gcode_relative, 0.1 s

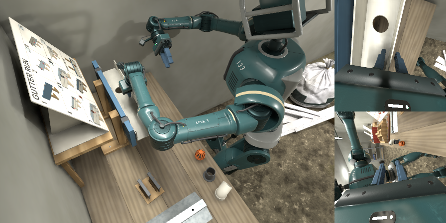R 420 -49 299, -58 71 -39, 41 -16 -90, 30. L 549 102 215, 21 -22 -95, -71 -71 1, 26. Base. Camera 202 747 1043, 16 -57 -80, -96 -28 0

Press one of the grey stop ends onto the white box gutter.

T1 G91 G1 X0.6 Y3.8 Z9.0
T2 G91 G1 X-2.3 Y2.1 Z9.0
